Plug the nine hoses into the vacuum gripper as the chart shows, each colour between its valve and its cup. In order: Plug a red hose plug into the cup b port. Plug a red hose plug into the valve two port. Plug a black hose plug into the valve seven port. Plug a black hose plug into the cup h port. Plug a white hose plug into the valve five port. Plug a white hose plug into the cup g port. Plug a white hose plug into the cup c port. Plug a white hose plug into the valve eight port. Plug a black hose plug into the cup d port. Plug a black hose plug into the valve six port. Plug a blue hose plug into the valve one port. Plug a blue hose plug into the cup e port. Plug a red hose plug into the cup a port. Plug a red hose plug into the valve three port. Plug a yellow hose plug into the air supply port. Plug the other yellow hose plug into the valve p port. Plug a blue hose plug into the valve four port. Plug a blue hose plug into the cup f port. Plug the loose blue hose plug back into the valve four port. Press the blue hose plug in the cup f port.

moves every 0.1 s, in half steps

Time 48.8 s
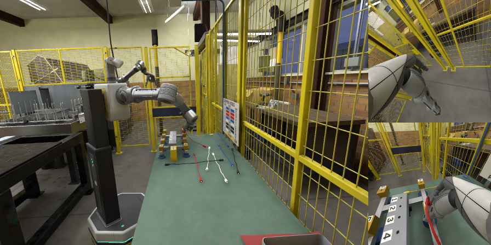C513 R495600621449581529550501586002t518538622i519563624m507549568r489547560e474514519 L411504759500600499426500433074t509510633i517388634m507453581r489456572e318498767

Rt501510497i502490496
Rt501511496i502489495
Rt501512496i502488495
Rt501514495i502487494
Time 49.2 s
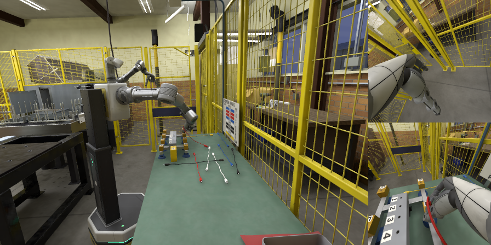C513 R495600621449581529550501586002t518538622i519563624m507549568r489547560e474514519 L411504759500600499426500433074t509510633i517388634m507453581r489456572e318498767

Rt501514495
Rt501514495
Rt501514495
hold
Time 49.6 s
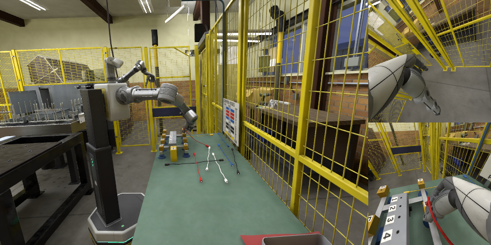C513 R495600621449581529550501586002t518538622i519563624m507549568r489547560e474514519 L411504759500600499426500433074t509510633i517388634m507453581r489456572e318498767

hold
hold
Rt501513496i503486493
Rt501513496
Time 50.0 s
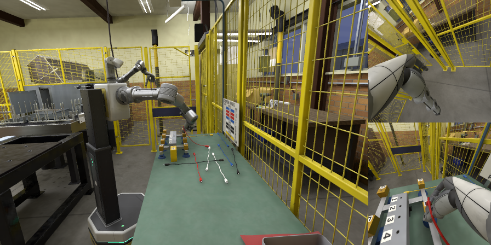C513 R495600621449581529550501586002t518538622i519562624m507549568r489547560e474514519 L411504759500600499426500433074t509510633i517388634m507453581r489456572e318498767

Rt501513496
Rt501513495
Rt501513495
Rt501513495
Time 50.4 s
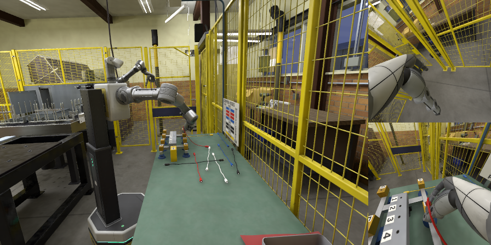C513 R495600621449581529550501586002t518538622i520562624m507549568r489547560e474514519 L411504758500600499426500433074t509510633i517388634m507453581r489456572e318498767

Rt501513496
R498502500t501518493i502482490
R498504500t502521491i503479487
R496506499t502521491
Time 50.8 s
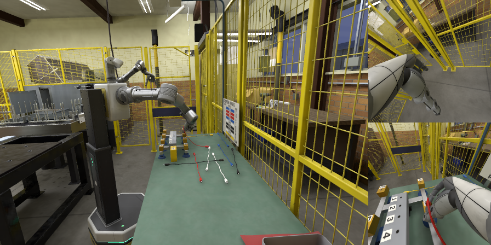C513 R495601621449581529550501586001t518538622i521562624m507549568r489547560e474515519 L411504758500600499426500433074t509510633i517388634m507453581r489456572e318498767

R496510499t502521491
R498512500t502521491
R498514500t502521491
Rt502522492
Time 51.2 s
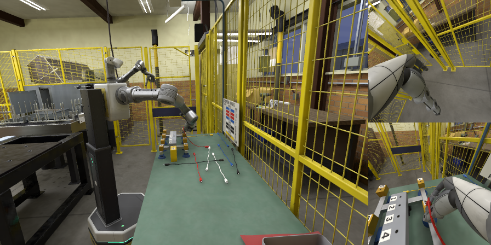C513 R495602621449581529550500586002t518538621i520562623m507549568r489547560e474516519 L411504759500600499426500433074t509510633i517388634m507453581r489456572e318498767

R496510499t502522492
Rt502522491
Rt502522491
Rt502522491
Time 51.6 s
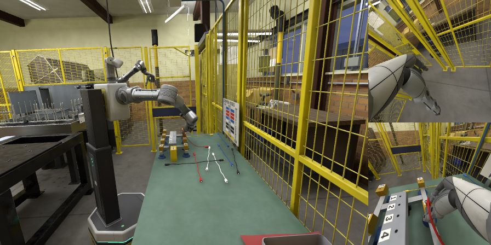C513 R495602621449581529550500586002t518538621i520561623m507549568r489547560e474516519 L411504759500600499426500433074t509510633i517388634m507453581r489456572e318498767

Rt501513496i502487494
R497502497t500502499i500498499
R496498499t500499500i500501500
hold
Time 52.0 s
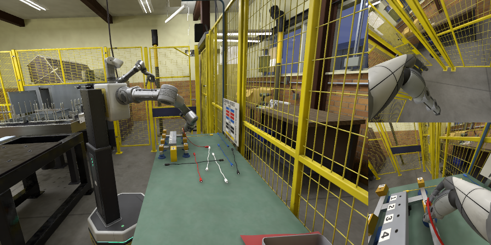C513 R495602621449581529550501586003t517537621i519563623m507549568r489547560e474516519 L411504759500600499426500433074t509510633i517388634m507453581r489456572e318498767

R501492496t500499500
R511476490t500499500i500501500
R518456486t499496500i499503500
R522436485t499495500i499507500m500499505r500498504
